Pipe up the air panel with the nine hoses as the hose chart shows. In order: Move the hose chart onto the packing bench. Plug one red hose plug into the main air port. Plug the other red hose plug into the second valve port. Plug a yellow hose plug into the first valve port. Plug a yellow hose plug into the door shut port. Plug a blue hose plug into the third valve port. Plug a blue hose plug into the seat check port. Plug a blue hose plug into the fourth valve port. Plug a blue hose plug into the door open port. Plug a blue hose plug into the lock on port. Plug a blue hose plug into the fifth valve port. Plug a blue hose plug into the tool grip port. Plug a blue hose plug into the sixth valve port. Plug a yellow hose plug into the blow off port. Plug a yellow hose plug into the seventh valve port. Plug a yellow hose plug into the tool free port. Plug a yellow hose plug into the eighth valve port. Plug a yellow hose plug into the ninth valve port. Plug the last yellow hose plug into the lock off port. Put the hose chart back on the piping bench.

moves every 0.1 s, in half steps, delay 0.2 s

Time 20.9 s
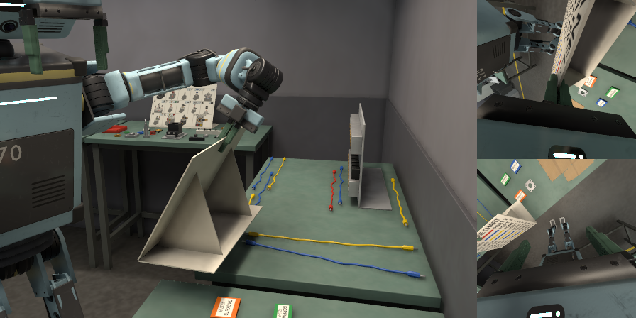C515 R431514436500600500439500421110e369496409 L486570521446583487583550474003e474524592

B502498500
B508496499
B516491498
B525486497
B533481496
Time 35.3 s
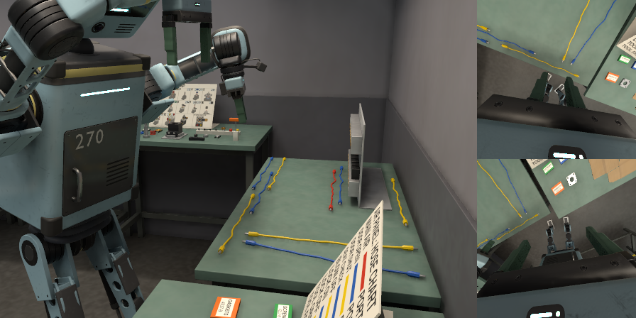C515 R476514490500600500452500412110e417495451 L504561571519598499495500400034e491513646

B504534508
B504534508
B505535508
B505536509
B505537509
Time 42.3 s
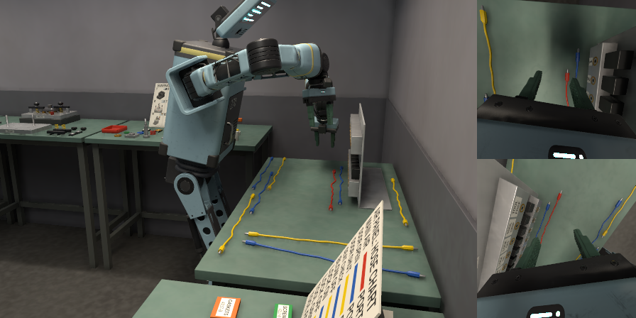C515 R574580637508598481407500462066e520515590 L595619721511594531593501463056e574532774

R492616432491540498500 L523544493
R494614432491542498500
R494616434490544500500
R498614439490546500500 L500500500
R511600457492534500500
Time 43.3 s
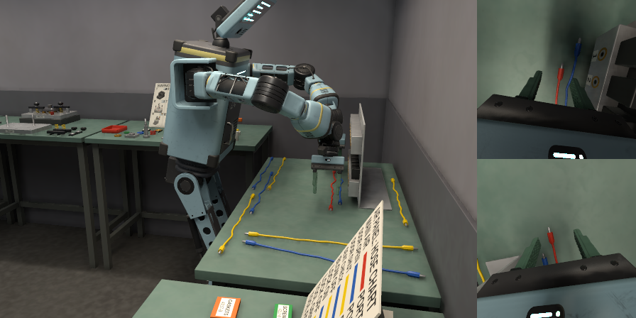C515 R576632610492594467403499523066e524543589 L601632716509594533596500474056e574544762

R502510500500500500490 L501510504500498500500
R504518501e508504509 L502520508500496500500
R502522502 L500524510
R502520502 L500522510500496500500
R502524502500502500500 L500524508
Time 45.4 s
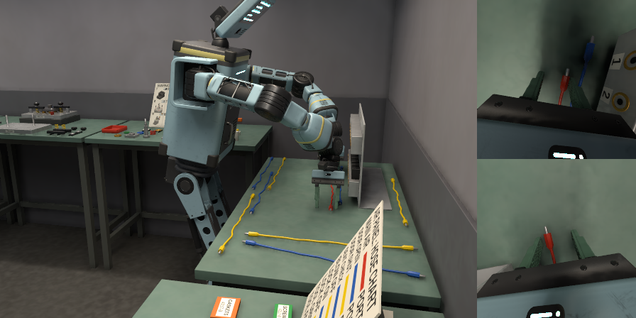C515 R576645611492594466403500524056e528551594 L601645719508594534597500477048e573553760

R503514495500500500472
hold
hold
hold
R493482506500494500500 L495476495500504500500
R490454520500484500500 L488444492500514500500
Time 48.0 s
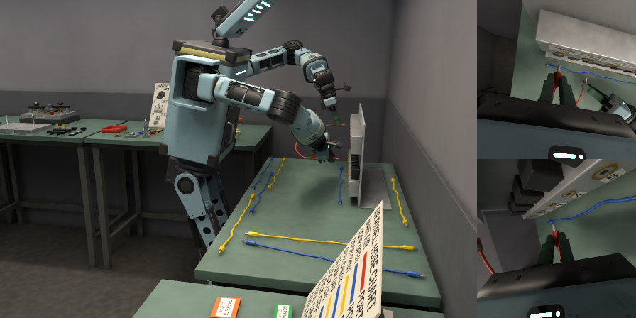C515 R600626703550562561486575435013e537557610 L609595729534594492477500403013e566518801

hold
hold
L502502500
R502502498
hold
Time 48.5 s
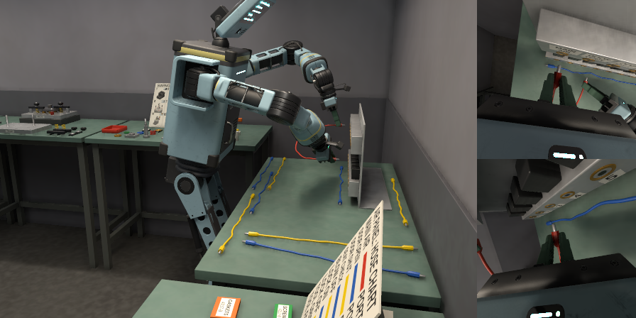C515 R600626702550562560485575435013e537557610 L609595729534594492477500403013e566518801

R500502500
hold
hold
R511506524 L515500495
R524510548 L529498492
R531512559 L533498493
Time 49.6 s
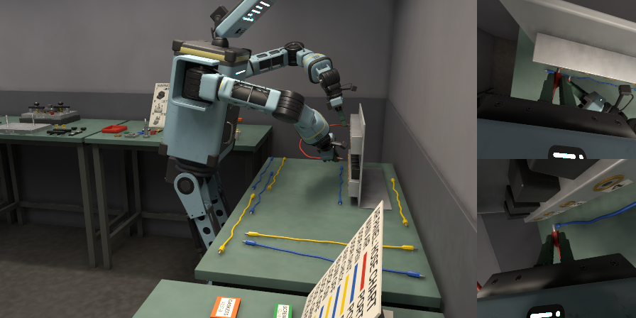C515 R608629716550562560484575436013e543559625 L615594727533594492477500403013e567520798

R525500495
R525500493
R516500497
R511502494
hold
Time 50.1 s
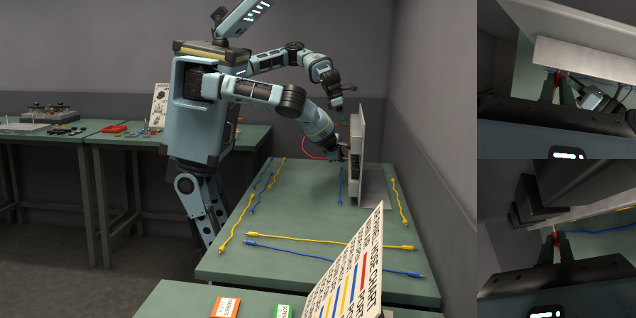C515 R613629717550562561485576436013e545555631 L616594727533594492477500403013e567520798

hold
R521502483497506496500 L515496495499502494500
R532500475495510495500 L527492492498502490500
R532502475 L529492492496502493500
R532502475496508499500 L531492490
R536500474 L533490491
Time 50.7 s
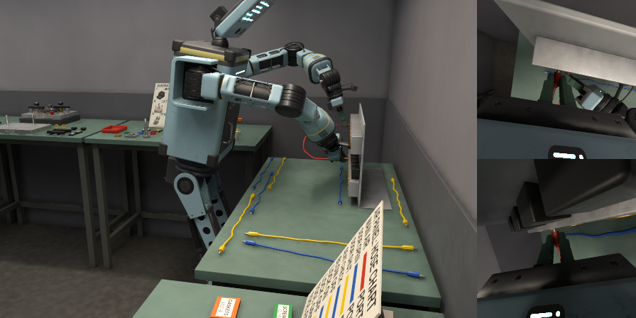C515 R615629716551562560485575436013e546555632 L617595727535593492477500403013e568520797

R537500472 L529490494498500492500
hold
R528502476
hold
L529492492
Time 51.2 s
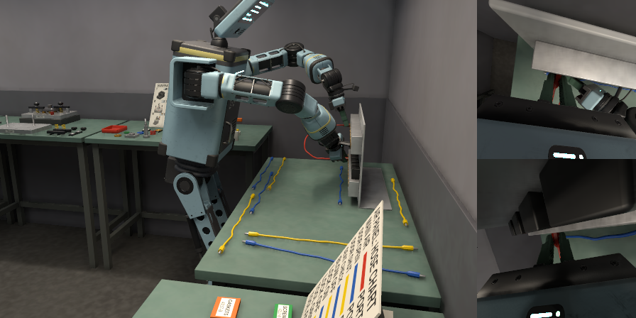C515 R616629716550563560484575435013e547552635 L618594727534594491476500403013e568521796

hold
hold
R512502489500504498500 L512496498499500496500
R498502500502500500500 L498500500500498500500e497490505
R495502503 L494502501
R495502503502500500500
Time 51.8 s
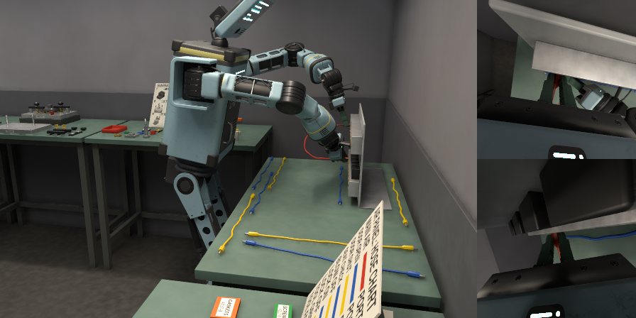C515 R616629716550562560485575435013e546552635 L618594727534594492477500403013e568521797

L496502499
hold
R495502503500500502520 L496502499500502502520
R495502503
hold
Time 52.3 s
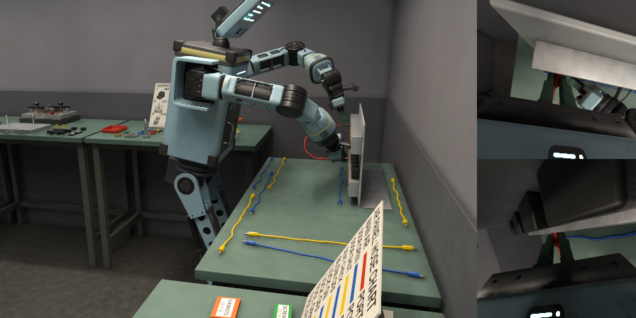C515 R616629716551561560485575436014e546555632 L618594727534594492477500403013e568519797

hold
hold
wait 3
R500496500 L500498500
hold
R500498500
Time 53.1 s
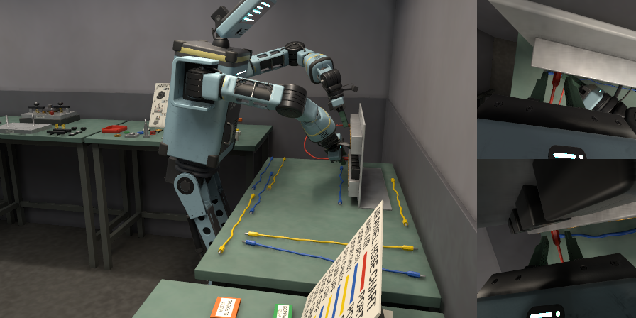C515 R615630716550562560484575436033e546555633 L617595727533594492477500403033e568519797

hold
hold
R478482484 L483472506500498500500
R457462468500506500500e480500424 L464446512500494500500
R460452465500526500500e470526425 L451448518500474500500
R474454473500546500500e471552451 L447472529500454500500
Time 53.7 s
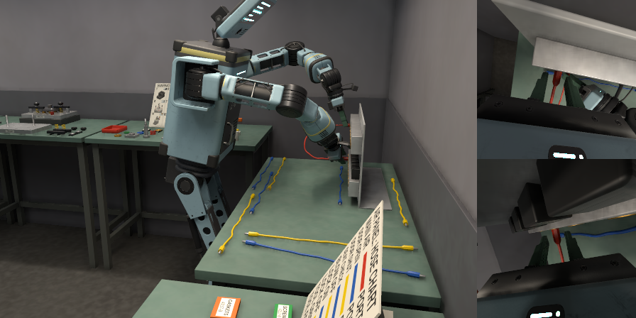C515 R614628716550562560484575436033e545555629 L616593728533594492477500403033e567518798

R482456471496560503500e486532481 L438496546500442500500
R475450468491568506500e506492509 L421510563500434500500
R449454460486568509500e512474518 L405510573500432500500
R415474444483560518500e508480511 L397512577500430500500
R394490432482552522500e504488499 L397516573500430500500
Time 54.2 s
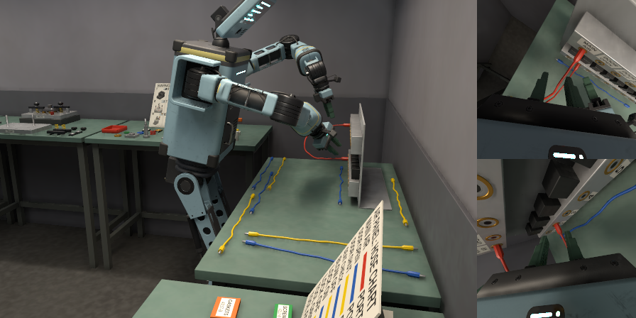C515 R605615706569565533457573446033e541559618 L599587737534594506519500402033e562511805

R385500430484544524500e498496492 L400526570500432500500
R386506432486540523500 L407546564500438500500
R384510434487538525500 L418568558500446500500e502554528
R380518435490538529500e501486496 L427590552500454502500e511580524
R383522437490538531500e510452500 L438598544500460502500e509592523
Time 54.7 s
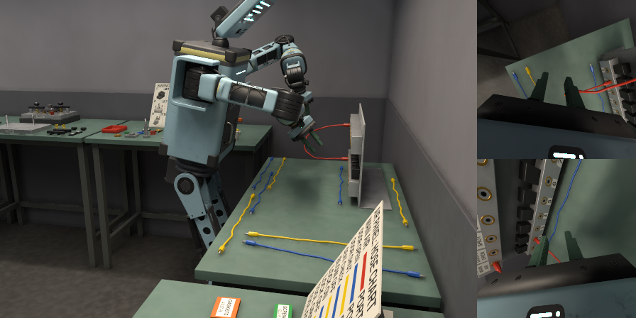C515 R578612689562578492425556465033e541557617 L573593757525594524572499431033e557512814

R383526437490540533500e511440504 L441600539500462500500e504598522
R379534437493540534500e501466494 L444600536500458500500e498596519
R381540439496544540500e494488481 L457596527500464500500e495586513
R387542446501550545500e482512465 L476584513500478500500e495574505
R412550459503544542500e478534462 L491560504500488500500e498550500
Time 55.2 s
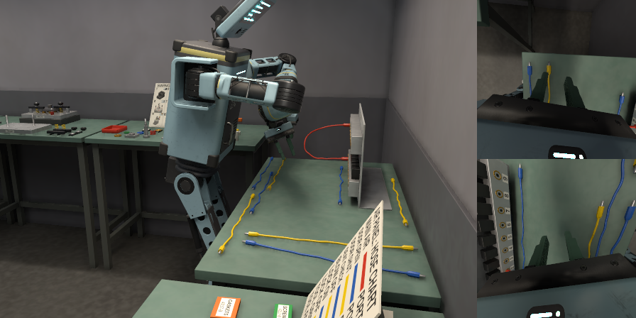C515 R546617673532589469405531492033e541549616 L555619769512594532594500465033e558537821

R451560480503526534500 L500526500
R478554494503512522500
R494526499
R498506500
L498500500
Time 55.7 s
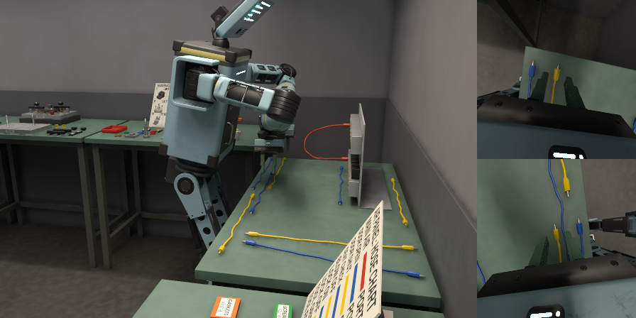C515 R528631664494594466402501521033e537557609 L553632770508594533597500476033e558548821

hold
R504504511500500500493 L500504500
R513512532 L502512502
R518518545500502500500 L503520504500498500500
R519520551 L505522503
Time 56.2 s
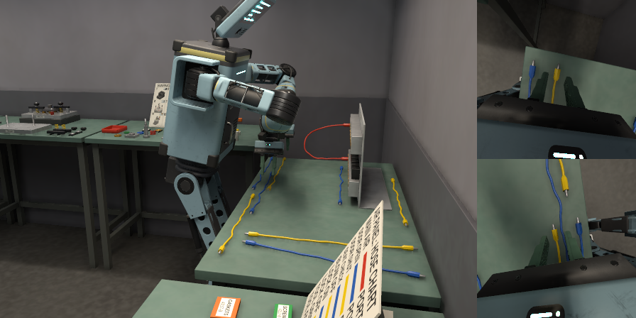C515 R528631664493594467402500522033e537557609 L552632770508594533597500476033e558548821

R516522550500502500500 L504520501500498500500
R516522548500502500500 L502520502500498500500
R514530536 L500530502
R508542521 L500542502
R502542510 L500544500
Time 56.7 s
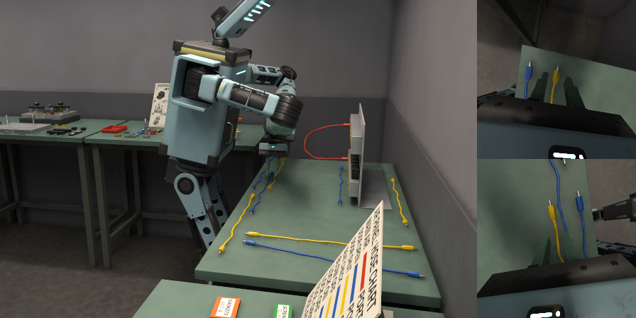C515 R533637678492594466403500523026e541563622 L553637771507594534598500478033e558550820

R501526504 L500532500
R499512494 L500516498
R496508480 L500508500e495510503
R493506467
R491506459
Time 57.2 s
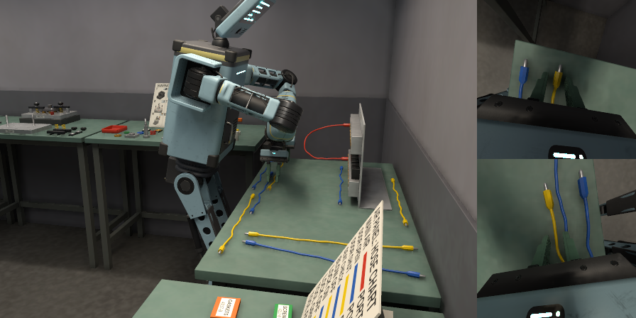C515 R534644681492594467403500523026e541567626 L553645771507594534598500478033e558555818

R491506459
R491506459
R491506459
R491506459
R491506459
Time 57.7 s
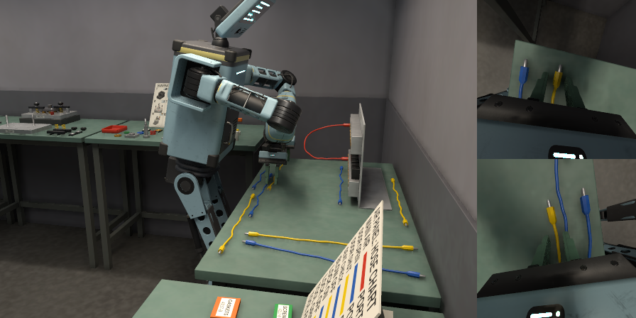C515 R532644673492594468403499524026e539566618 L553645771507594534598500478033e558556819

R492506461
R493508467
R496510478
R497512486498500500475 L500508500498500500468
hold
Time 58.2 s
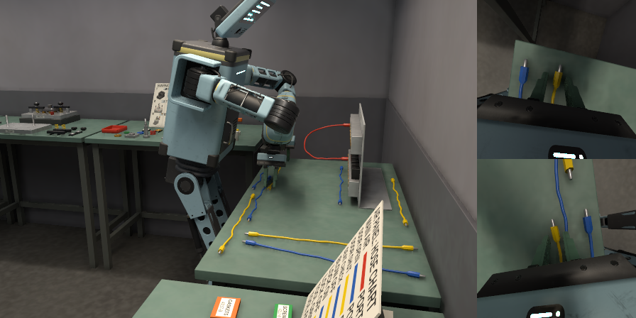C515 R530644666492594468403499524026e536564611 L553645771507594534598500478033e558556819

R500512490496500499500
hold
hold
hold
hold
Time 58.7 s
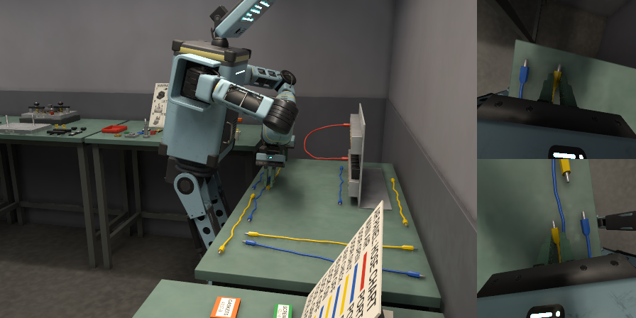C515 R529645665490594468403498524014e535565611 L553645771507594533598500478013e558556819

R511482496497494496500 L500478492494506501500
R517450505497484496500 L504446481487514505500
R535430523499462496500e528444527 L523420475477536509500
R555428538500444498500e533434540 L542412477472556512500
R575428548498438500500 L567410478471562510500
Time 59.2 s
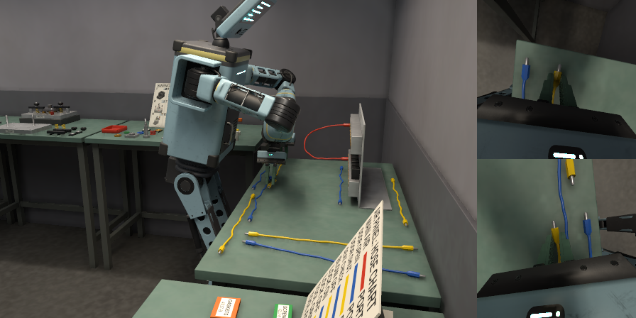C515 R531640665493594467402500519013e537562611 L554640769508596528596500473014e556553822

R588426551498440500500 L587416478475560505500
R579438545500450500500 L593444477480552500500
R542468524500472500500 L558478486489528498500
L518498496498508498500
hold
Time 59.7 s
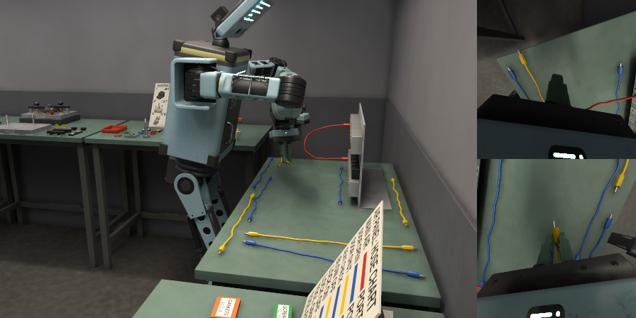C515 R550621677511594467405500468013e544545622 L572618763510599500570493429000e547539833

hold
R500500500 L498502509512476489534
L488504519525454481500
L460512535530448479500
L431518551532452485500
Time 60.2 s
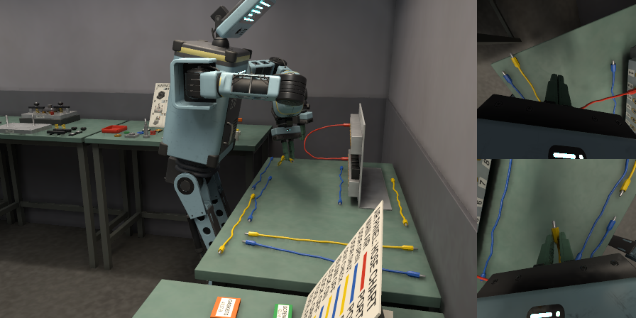C515 R551620678512594468407500464013e544544622 L574618763514599502572492431008e548539832

L413522563535452491500e520522477
L411528563536454495500e525528472
L440544543526468499500
L472558520515482501500
L493542506
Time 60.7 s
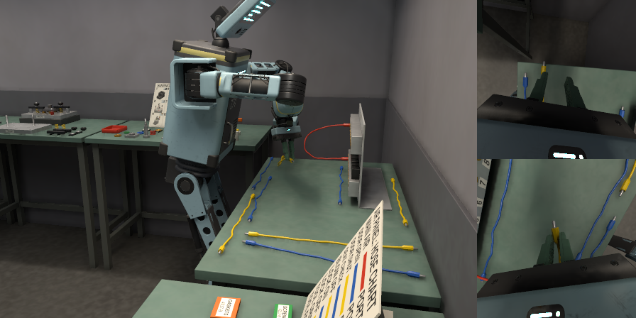C515 R551620678512594468407500464013e544544622 L557623777516591539595497468034e554544826

L498518500502498502500
hold
hold
L496526501500498500500
L495552503500496500500
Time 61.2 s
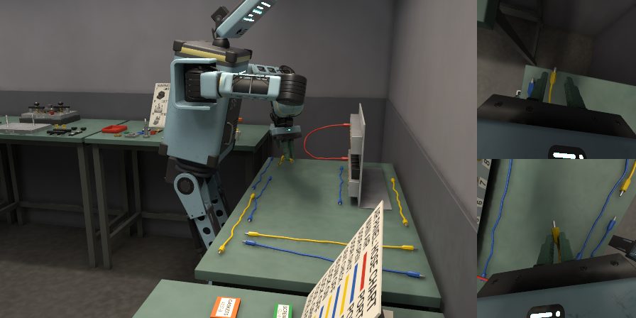C515 R551620678512594468407500464013e545544622 L553631779512588547597500476034e557550822

L495560503500496500500
L498554500
L500540500
L500526500498500500500
hold
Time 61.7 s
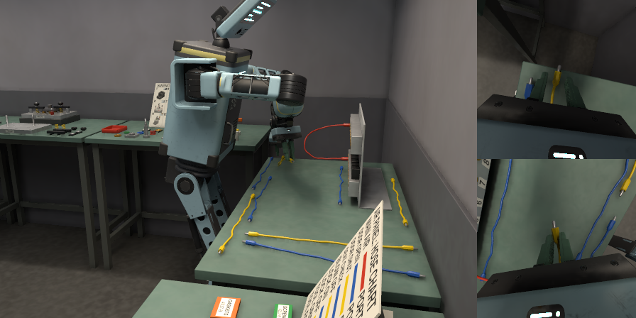C515 R551620678512594468407500464013e545544622 L552643780510587547598500479034e558556819

L498506498498500500466
hold
hold
hold
hold
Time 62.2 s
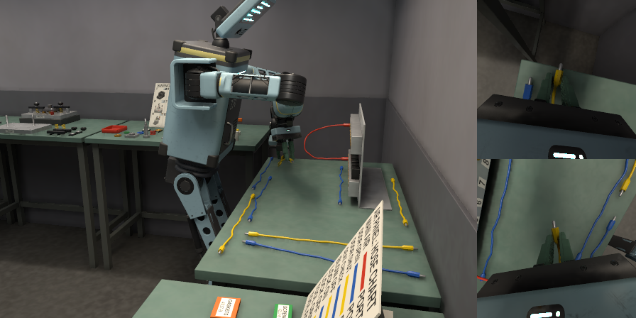C515 R551620678512594468407500464013e545544622 L552645779510588547598500479013e558558819

hold
R502468510500494500500 L507474492500508500500e505482497
R506440517500488500500 L513442485500518500500e508462500
R521436520500476500500 L539414484500538500500
R533454520500466500500 L567406486500556500500
R545460521500462500500 L589404486497562496500
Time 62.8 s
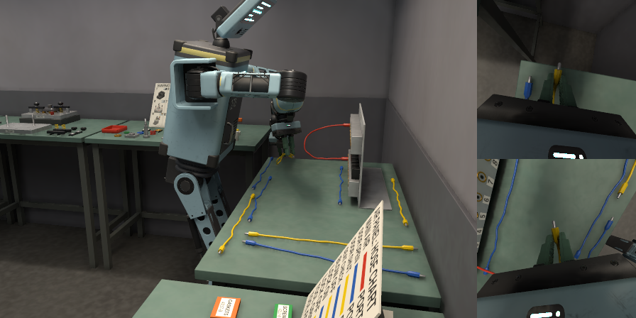C515 R552613680514594468408500460013e545540623 L553639778513588546596500472013e558554818

R554464523500464500500 L602412481494560491500
R559466529500462500500 L612432467486560482500e457468548
R562462534500460498500 L619452453475564479500
R564460542500460498500 L615476445467566478500
R565460548500460500500 L602496440461566480500
